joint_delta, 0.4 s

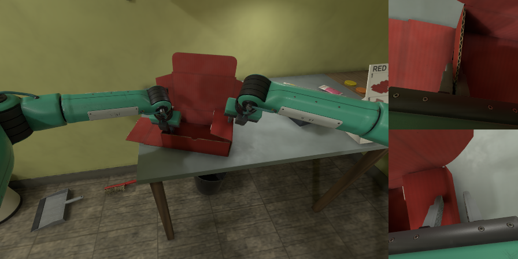R joints 87 34 -87 105 -119 80 -98, 654 -107 102, 48 4 -87, -13 -98 -12, 36. L joints 88 36 -98 96 -111 69 -121, 678 152 18, 36 -4 -93, -11 -99 0, 4. Torso joints 531. Base. Head 5 43. Camera 134 7 528, 73 6 -68, 8 -100 0

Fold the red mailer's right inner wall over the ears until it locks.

R498465475475486525500494 L490495495490497491498502 T499 B500500500
